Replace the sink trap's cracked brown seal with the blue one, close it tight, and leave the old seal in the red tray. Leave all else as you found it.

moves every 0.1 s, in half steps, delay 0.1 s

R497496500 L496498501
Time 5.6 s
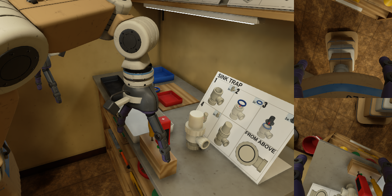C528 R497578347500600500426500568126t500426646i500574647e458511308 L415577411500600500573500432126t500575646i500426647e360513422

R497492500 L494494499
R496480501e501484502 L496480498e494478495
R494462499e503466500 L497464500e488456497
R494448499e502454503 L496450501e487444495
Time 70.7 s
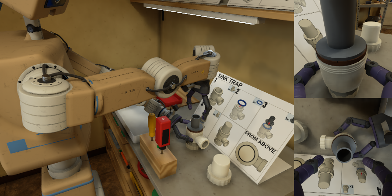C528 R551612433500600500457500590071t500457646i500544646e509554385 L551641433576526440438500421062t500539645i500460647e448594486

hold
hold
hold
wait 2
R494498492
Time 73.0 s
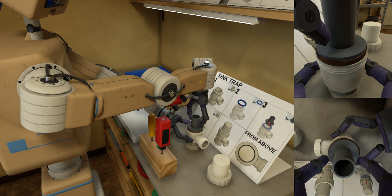C528 R551623433500600500459500591052t500466646i500534647e508561385 L551641433576526440438500421062t500539645i500460647e448594486

Rt500505500i500495500
R495498496
Rt500505500i500495500
Rt500505500i500495500
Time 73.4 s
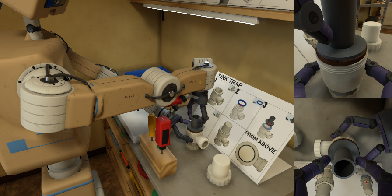C528 R551623433500600500459500591043t500470646i500530647e508561385 L551641433576526440438500421062t500539645i500460647e448594486

Rt500505500i500495500
Rt500505500i500495500
Rt500505500i500495500
Rt500505500i500499500
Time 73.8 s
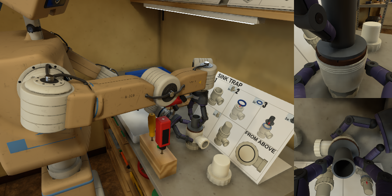C528 R551623433500600500459500591033t500476646i500525647e508561385 L551641433576526440438500421062t500539645i500460647e448594486

Rt500510497i500484495
Rt500520491i500468486
Rt500528486i500457476
Ri500458477
Rt500528487i500458477
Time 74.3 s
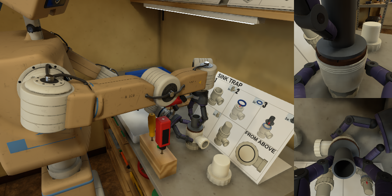C528 R551623433500600500459500591029t500478645i500523646e508561385 L551641433576526440438500421062t500539645i500460647e448594486

hold
hold
R492494496
R492492496
R493490497
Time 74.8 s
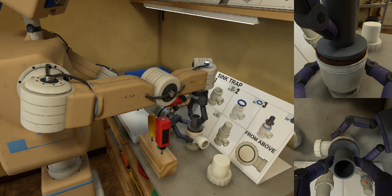C528 R551623433500600500459500591028t500479645i500523646e508561385 L551641433576526440438500421062t500539645i500460647e448594486

R493488497
R493488497
R495488496
R495486496
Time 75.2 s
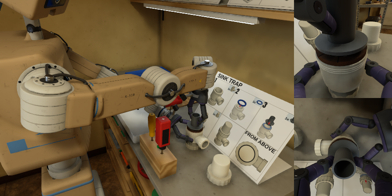C528 R551621433500600500459500591028t500479645i500523646e508560385 L551641433576526440438500421062t500539645i500460647e448594486

R494486495
hold
hold
hold
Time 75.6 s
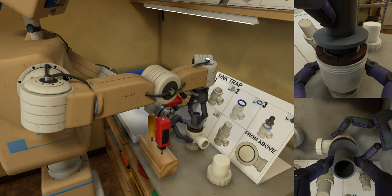C528 R551620433500600500459500591028t500479645i500523646e508559385 L551641433576526440438500421062t500539645i500460647e448594486

R495484496
R494472495
R495464493
R498462487500498500500
R506466474
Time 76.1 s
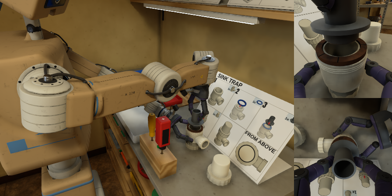C528 R551615432500600500459500591028t500479645i500523646e509555385 L551641433576526440438500421062t500539645i500460647e448594486

R513472459
R514478448
R517482444
R517488444500504500500
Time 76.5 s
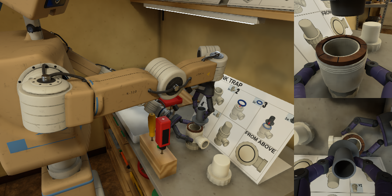C528 R555610424500600500458500591028t500479645i500523646e513552379 L551641433576526440438500421062t500539645i500460647e448594486

R513492449498506501500
R512494452498508501500
R512494452500508500500
R510494456500508500500
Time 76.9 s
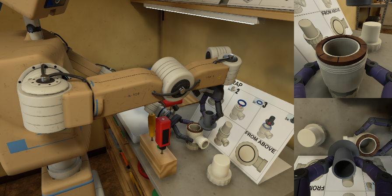C528 R560609414500600500462500593028t500479645i500523646e516551373 L551641433576526440438500421062t500539645i500460647e448594486

R509494461500506500500
R506496471498504501500
R501496477
R496496488500502500500
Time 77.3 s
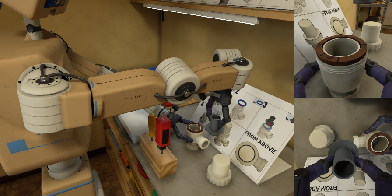C528 R563608407499600500466500594028t500479645i500523646e518550370 L551641433576526440438500421062t500539645i500460647e448594486

hold
hold
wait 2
R493496500
hold
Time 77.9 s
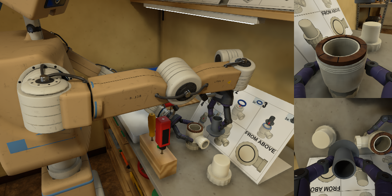C528 R563608407499600500466500594028t500479645i500523646e518550369 L551641432576526440438500421062t500539645i500460647e448594486

R493498500
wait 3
Lt500484497i500527494
Lt500499500i500501500
Lt500502500i500498500
Lt500504500i500496500
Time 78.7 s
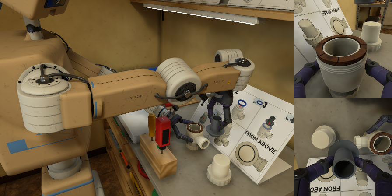C528 R563608407499600500466500594028t500479645i500523646e518550369 L551641432576526440438500421066t500541646i500458647e448594486

Lt500510500i500491500
Lt500514500i500487500
Lt500509500i500492500
Lt500503500
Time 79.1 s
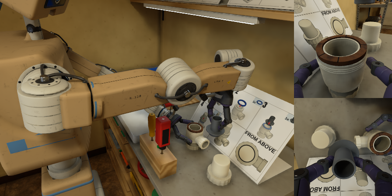C528 R563608407499600500466500594028t500479645i500523646e518550369 L551641433576526440438500421089t500553646i500447647e448594486

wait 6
L496492501501498502500
L494486502503498505500
L492478503506496508500e505480528
L490472507508494511500
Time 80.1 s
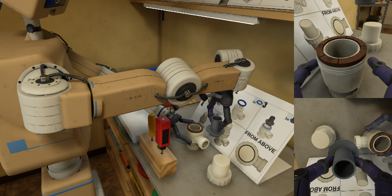C528 R563608407499600500466499594028t500479645i500523646e518550369 L551640433576529442439500421089t500553646i500447647e448593490

L490470507510494515500
L491472504510492515500
L492474503510492515500e507482513
L494476502510492515500e507488503
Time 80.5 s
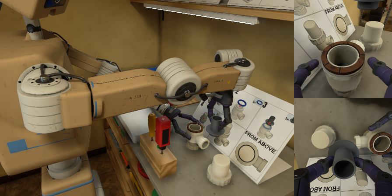C528 R563608407499600500466500594028t500479645i500523646e518550369 L550635434576540449444500417089t500553646i500447647e449588496

L496480498510490515500e507492493
L498480497509488513500e510496486
L496484498507488513500e510498483
L496486498507488513500e509500479
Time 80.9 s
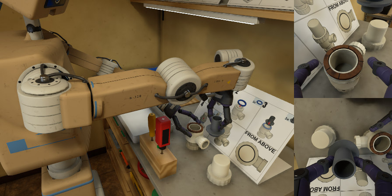C528 R563608407499600500466500594028t500479645i500523646e518550369 L549632434575551457450500413089t500553646i500447647e450587495

L498488497507488513500e511500475
L498490497507488513500e511498475
L498492497504490509500e511496477
L497494500505492507500e508498480
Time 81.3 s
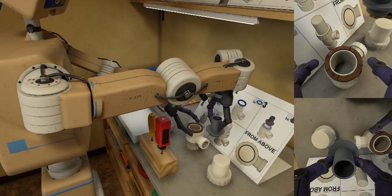C528 R563608407499600500466500594028t500479645i500523646e518550369 L549630434573559466458500409089t500553646i500447647e451588491

hold
L496496501501498502500
hold
hold
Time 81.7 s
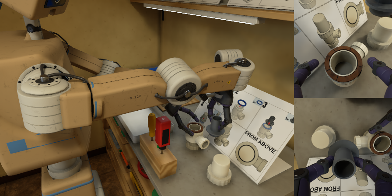C528 R563608407499600500466500594028t500479645i500523646e518550369 L549630434572562469461500408089t500553646i500447647e452588489

hold
L500498500t500493501i500504500
L502498499e502504489
Lt500494500i500505500e501506487
Lt500499500i500505500
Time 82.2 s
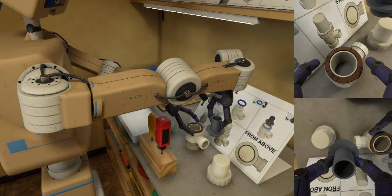C528 R563608407499600500466500594028t500479645i500523646e518550369 L550630434572562469461500408080t500547646i500450647e452589488

L496498501i500505500
Lt500505500i500505500
Li500505500
Li500505500
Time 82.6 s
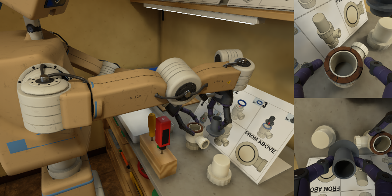C528 R563608407499600500466500594028t500479645i500523646e518550369 L550631434572562469461500408076t500549646i500456647e451589488

Li500505500
Li500505500
Li500501500
Lt500494500i500505500
Lt500491500i500509499
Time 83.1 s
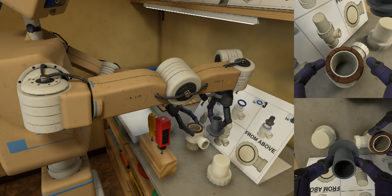C528 R563608407499600500466500594028t500479645i500523646e518550369 L550631434572562469461500408073t500550646i500460647e451589488

Lt500489499i500513498
Li500511498
Lt500489499i500514498
Li500515498
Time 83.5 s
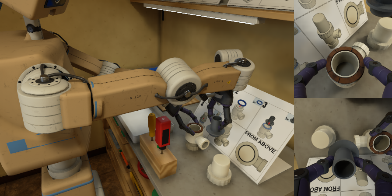C528 R563608407499600500466500594028t500479645i500523646e518550369 L550630434572562469461500408063t500544646i500464646e451589488

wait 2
L496496501
L496494501
L496492501
L496490501
L496490501
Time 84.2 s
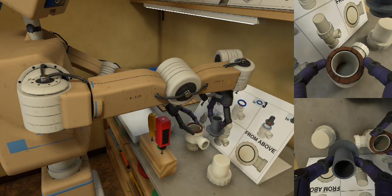C528 R563608407499600500466500594028t500479645i500523646e518550369 L550630434572562469461500408063t500544646i500464647e451589488

L497490500
hold
hold
hold
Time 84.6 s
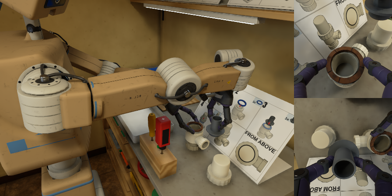C528 R563608407499600500466500594028t500479645i500523646e518550369 L550629434572562469461500408063t500544646i500464647e452589488

L497478502
L496460508e503498498
L493458515501496502500e499504496
L490468520501492502500e497506500
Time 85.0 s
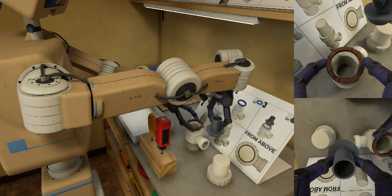C528 R563608407499600500466499594028t500479645i500523646e518550369 L549624435572562469461500408063t500544646i500464647e451589488

L486476532501488502500e490510507
L480486548500484503500e481520508
L476488563501482504500e476528507
L476490573501482504500e474528511
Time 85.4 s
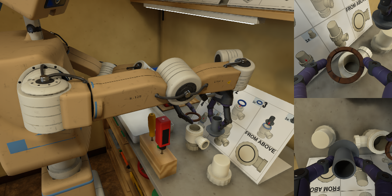C528 R563608407499600500466499594028t500479645i500523646e518550369 L547620443574563476470499405063t500544646i500464647e447593490

L475494579502482503500e473528510
L475496582502482503500
L474496587502482503500e474520516
L472492589500482503500e477518512
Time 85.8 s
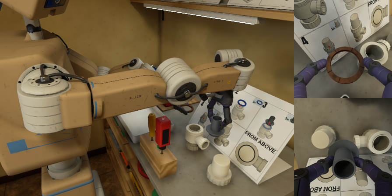C528 R563608407499600500466499594028t500479645i500523646e518550369 L542619460575565487482500402063t500544646i500464647e441599493

L474494587500482503500e479514508
L478494582502482503500e484512502
L480498576501482504500
R493496497 L482502572501482504500
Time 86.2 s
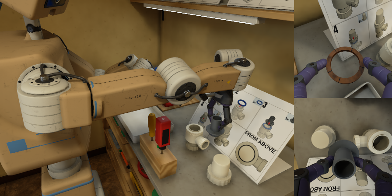C528 R563608407499600500466500594028t500479645i500523646e518550369 L537618479574567496495500400063t500544646i500464647e437603494

L484502570501482504500
L482504574501482504500
L482508572500482503500e489504508
L481510570498480504500
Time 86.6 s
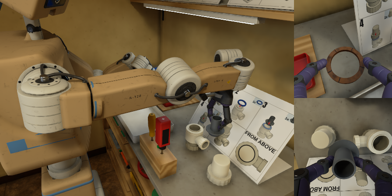C528 R563608407499600500466500594028t500479645i500523646e518550369 L534620494572569506508500400063t500544646i500464647e434603497

L483512569499480506500
L485514572501480504500
L485516572501482504500
L484520570500482503500
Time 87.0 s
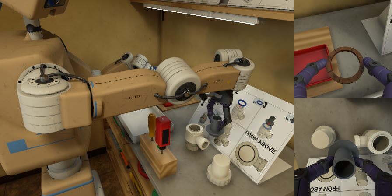C528 R563608407499600500466500594028t500479645i500523646e518550369 L531624510568571515522499402063t500544646i500464647e431603501

L486520569500482503500
L487522571501480504500e488484535
L489518564501482504500
L489516554501486502500
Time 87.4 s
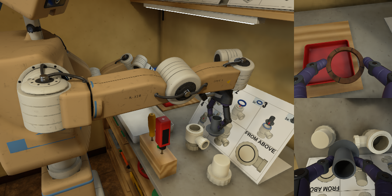C528 R563608407500600500466500594028t500479645i500523646e518550369 L528629525564574523535500406063t500544646i500464647e428601507

L492512540501490502500
L494508529501492502500
L497500512
L497498502500498500500
